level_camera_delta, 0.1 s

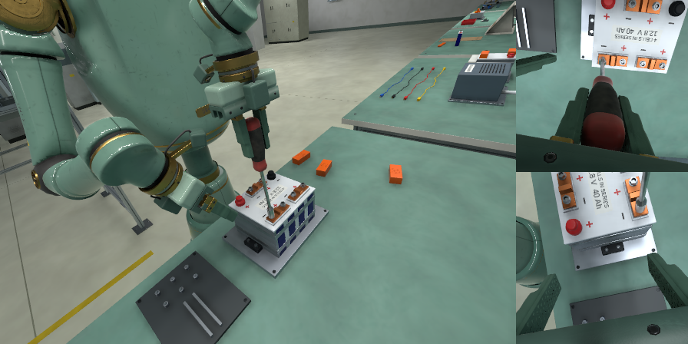R -137 305 346, 34 86 37, 73 0 -68, 94. L -34 199 373, 5 100 -5, 76 -1 64, 30. Base. Camera 504, -9 57 82, 99 15 0

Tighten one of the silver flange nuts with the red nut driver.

R500500500 L499501499503557496490
